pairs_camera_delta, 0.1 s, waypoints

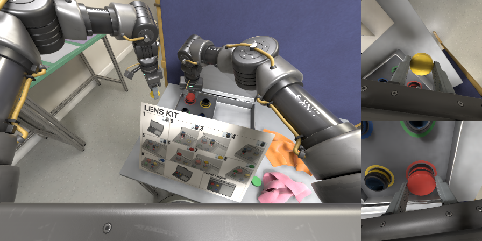R 54 -138 756, 2 43 90, -99 -10 7, 51. L -120 -127 627, 0 58 81, -39 -75 54, 43. Base. Head 0 54. Camera 602, 0 -58 -81

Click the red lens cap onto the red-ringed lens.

R: position x=+0 y=-2 z=-3 rotation rx=+0.0 ry=+0.0 rz=+0.0 grip=-10 | L: position x=+0 y=+0 z=+0 grip=-10 | base forward=+0 left=+0 turn_left=+0.0 | head pan=+0.0 tilt=-0.2
